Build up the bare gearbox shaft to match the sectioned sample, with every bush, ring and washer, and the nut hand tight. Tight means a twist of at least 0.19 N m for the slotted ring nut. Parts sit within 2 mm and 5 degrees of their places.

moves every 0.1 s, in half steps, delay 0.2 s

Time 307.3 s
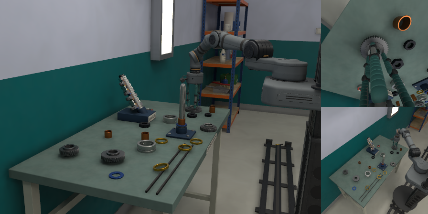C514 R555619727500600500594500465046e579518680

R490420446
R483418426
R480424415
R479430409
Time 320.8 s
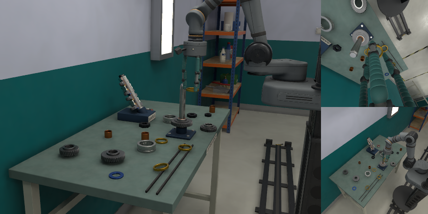C514 R537564601499600501596501473056e583457584

R471478546
R473502542
R477518535
R485522522
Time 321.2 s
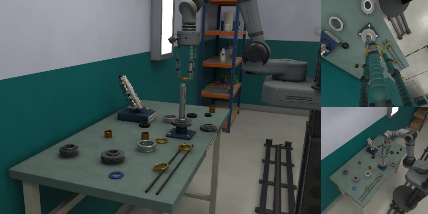C514 R531555611500600500596500473056e582458589

R495518509
R500510500
hold
hold
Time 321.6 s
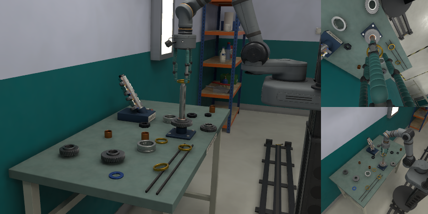C514 R528560615500600500596500473055e577460593

hold
R501518503
R501540503
R500562500
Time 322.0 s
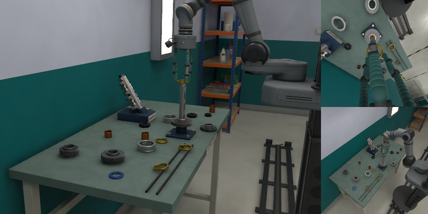C514 R528560615500600500596501473055e577460593

R500574500
R500580500
R500580500
R500576500
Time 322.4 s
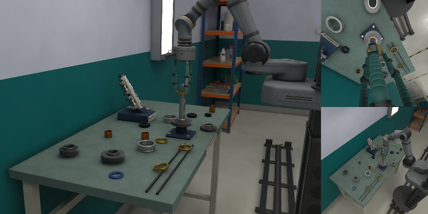C514 R528575615500600500596500473055e571463596

R500570500
R501560498
R499548497
R498532499
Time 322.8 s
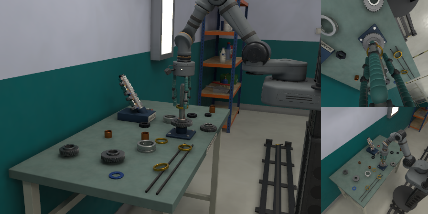C514 R528592615500600500596500473055e561469600

R498520499
R500508500
hold
hold
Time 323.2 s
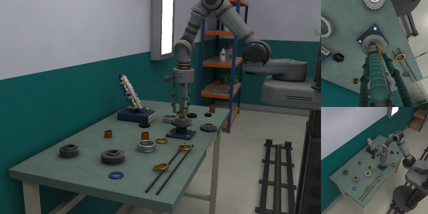C514 R528598615500600500596500473055e556474601

R500500500
hold
hold
R500500500500500500516
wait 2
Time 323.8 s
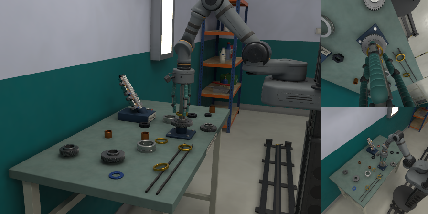C514 R528598615500600500596500473055e556474601

hold
hold
hold
hold
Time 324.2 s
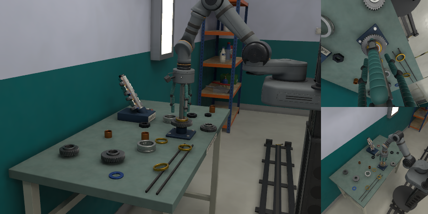C514 R528598615500600500596500473072e556474601

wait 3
R500478500500500500505
R500452500
R503426499
R502408501
R500398500
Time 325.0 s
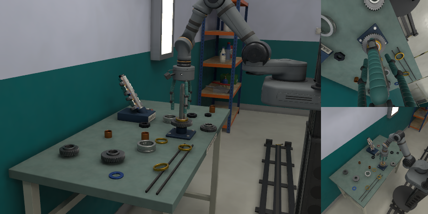C514 R528593615500600500596501473077e559471600

R500396500
R497406501
R494420503
R480444514
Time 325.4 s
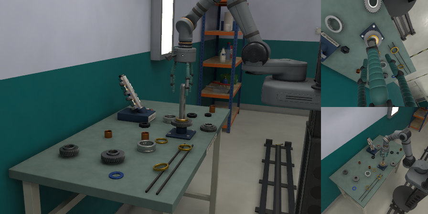C514 R528571615499600501596501473077e572462595

R465468524
R451500532
R444528537
R439554541
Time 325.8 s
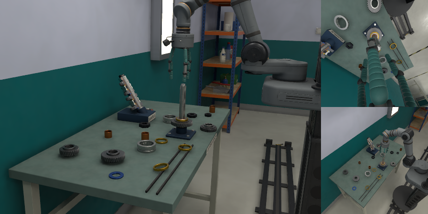C514 R524558618499600501596501473077e574461596

R437572542
R438584543
R441588542
R443590539
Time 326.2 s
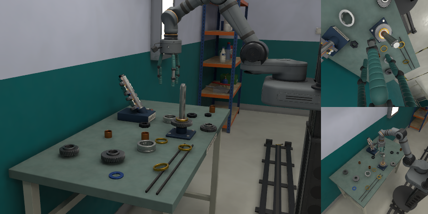C514 R512568626501600500596499473077e560469604

R443590539
R443590539
R445588540
R448582537
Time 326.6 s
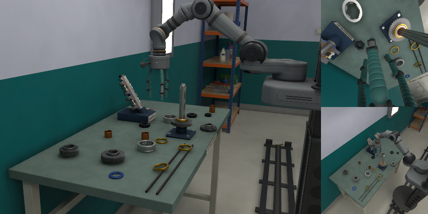C514 R499587635501600500596499473077e546485613

R451574532
R460562525
R467550520
R478534515
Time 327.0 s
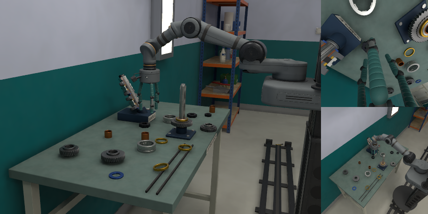C514 R488605642501600500596499473077e536506621

R485522510
hold
R497504501
hold
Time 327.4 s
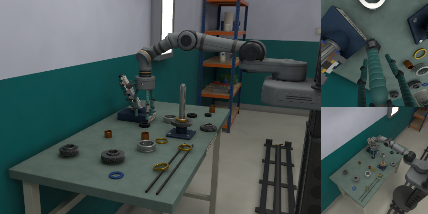C514 R483613646500600500596500473077e534518624

hold
R499502502500506500500
R499506502500514500500
R500510500500522500500
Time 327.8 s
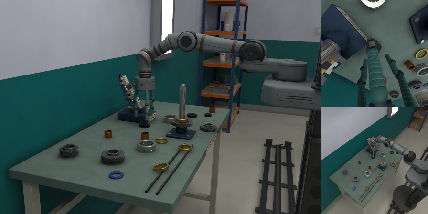C514 R483613646500600500596500473077e534518624

R501512498500528500500
R498510499500532500500
R498510499500534500500
R500512500500534500500
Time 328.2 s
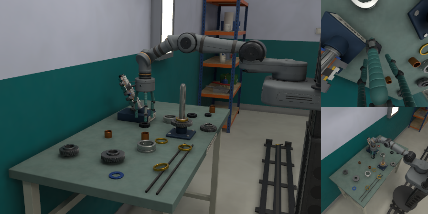C514 R483615646500600500591500459077e534520624

R500514500500532500500
R498512499500524500500
R501512498500516500500
R500510500500508500500
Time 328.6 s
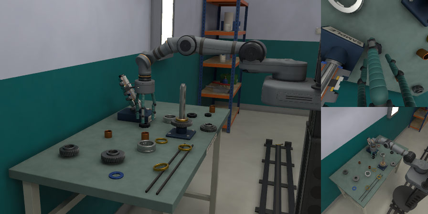C514 R483618646500600500578500437077e533523624

R500508500
R499508502
R500508500
R500506500
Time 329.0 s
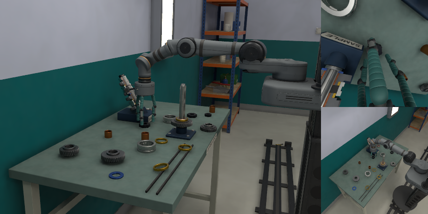C514 R483620645500600500572500431077e533525624

R500506500
hold
R500504500
hold
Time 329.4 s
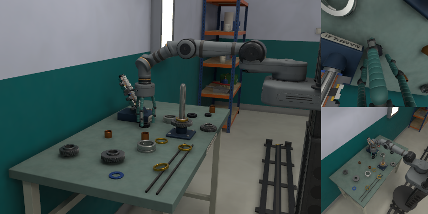C514 R483622645500600500573500431077e533527624

hold
R500500500502500501467
hold
hold
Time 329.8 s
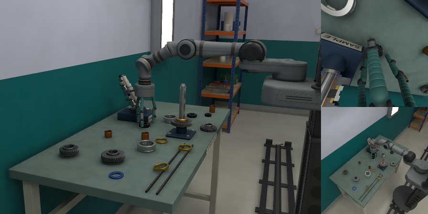C514 R483622645500600500573500431077e533527624

hold
hold
hold
hold
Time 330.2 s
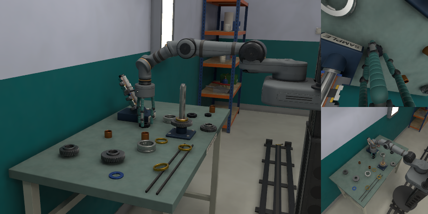C514 R483622645500600501573500431058e533526623

hold
hold
hold
R500480500
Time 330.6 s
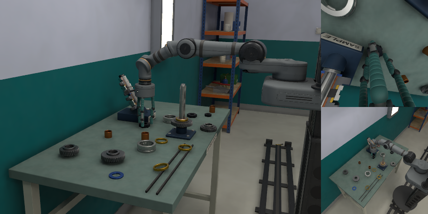C514 R483622645500600501573500431057e533526623

R504458498
R516434488
R530418480
R538410474e527402465
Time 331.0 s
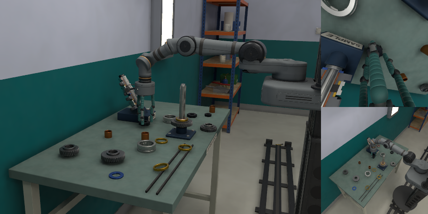C514 R483618645500600501573501431057e534522623

R546410469
R550412466
R550412466
R551414467
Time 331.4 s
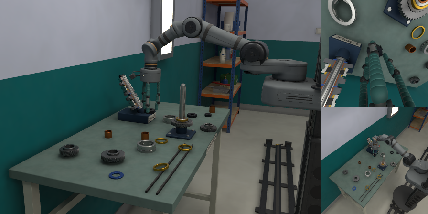C514 R491600640498600501573502431057e539500616

R552416465
R551414464
R551414464
R552416465
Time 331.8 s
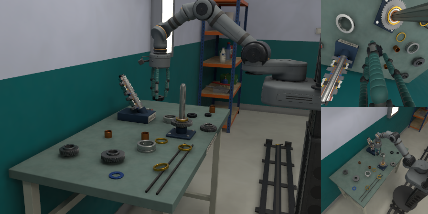C514 R502581633499600501573502431057e550482607

R552420465
R551428464
R551440464498502496500
R549460468
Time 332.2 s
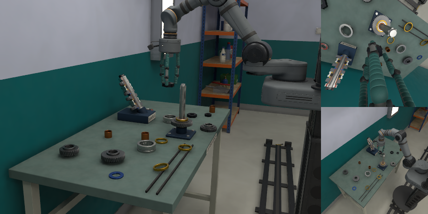C514 R513563625499600501573502431057e563468599

R544482472499500497500
R538502474
R534516478
R521522484
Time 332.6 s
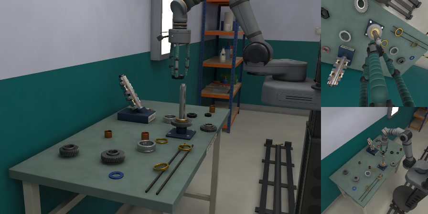C514 R523554618499600500572501431057e573462592

R507518495
R503510499
hold
hold
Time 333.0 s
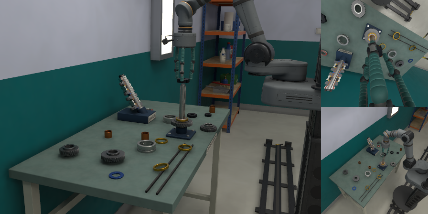C514 R528558615500600500572500431057e576461589

hold
R495504504491498492500
R493510508484496488500
R495516509487498490500
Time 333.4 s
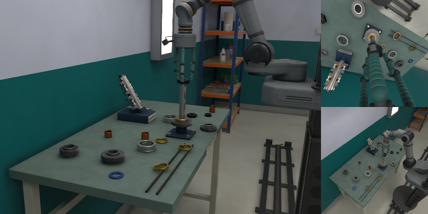C514 R528559615500600500572500431057e576461589

R499514502
R503512499
R504514498
R504514498
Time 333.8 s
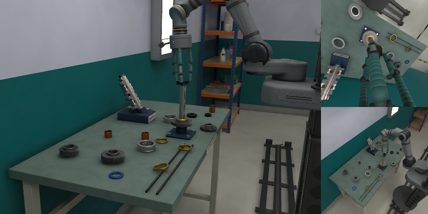C514 R527560616507599492573489432057e570464596

R506514494
R507514492
R507516492
R507518492502500501500
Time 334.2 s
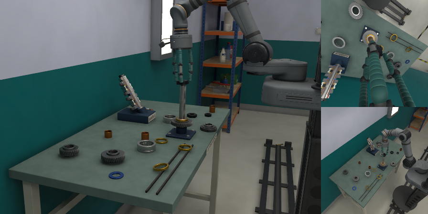C514 R527560616506600493573490432057e570464595

R507522492505500503500
R507522492505500503500
R506520494500500500500
hold
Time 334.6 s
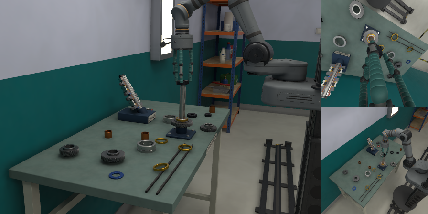C514 R528560616504600496573494432058e572463593

hold
R507506492
R508496493
R501494498505500503500
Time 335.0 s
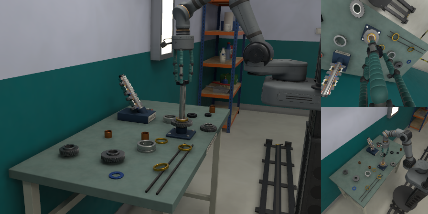C514 R527561616503600496574495432058e572463593

R501500498510500506500
R499502495518500501500
R498500492521500496500
R497502494516500496500
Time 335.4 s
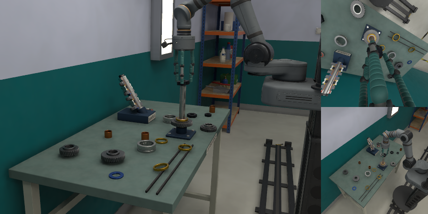C514 R528561615501600499574499432058e574462590

R499502495
R499502497
hold
R500502500
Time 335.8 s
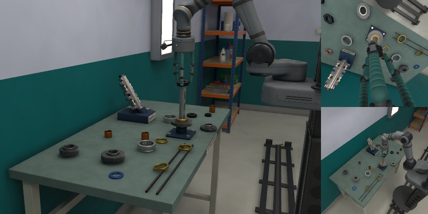C514 R528562614504599512574505432058e574462585

R501500503
R502500504
R501500505498500499500
R501502503495500501500
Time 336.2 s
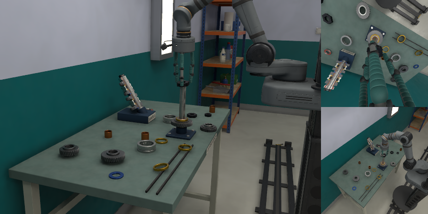C514 R528562614503599510574505432058e574462586

R501506503492500502500
hold
hold
hold
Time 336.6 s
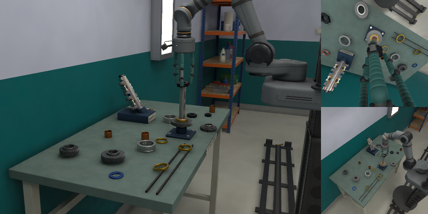C514 R528563615502600506574503432058e574462588

R502502501494500503500
R500506500488500505500
R500520500
R501536498
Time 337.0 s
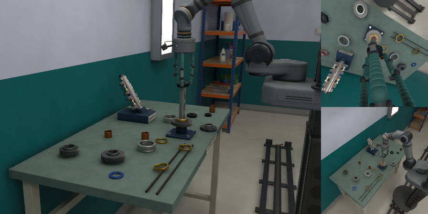C514 R528563615501600504574502432058e574462589

R501554498
R498574499
R498580499
R500580500
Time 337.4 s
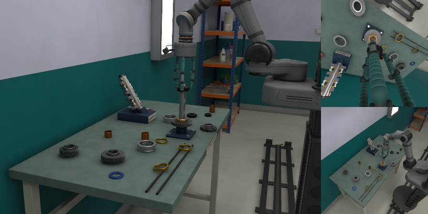C514 R528570615499600501573501432058e571464591

R500572500
R500566500
R500554500
R500540500
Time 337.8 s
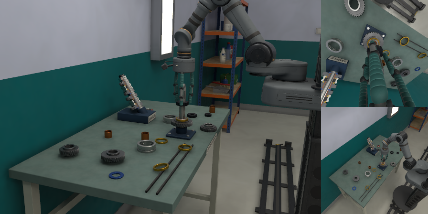C514 R528588615501600500573500432057e563470595

R500528500
R500518500499500502514
R500508500
hold
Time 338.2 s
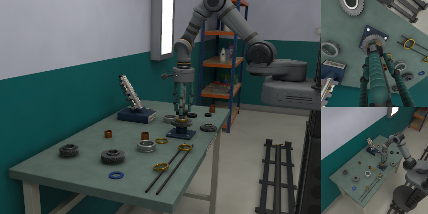C514 R528598615501600501573500432057e558476598

hold
hold
hold
hold
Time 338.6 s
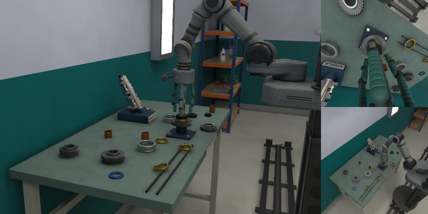C514 R528599615500600500573500432071e558476598

hold
R498478499500498500526
R498452499
R501426498500498500500
R501408498501496498500
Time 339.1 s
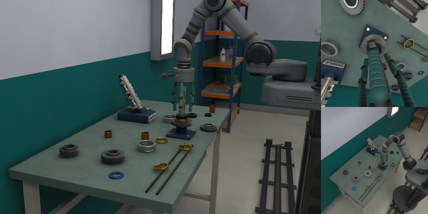C514 R528595615500600500574500433073e559475598

R500398500501494498500
R500400500498494499500
R500412500498492499500
R500426504499490497500
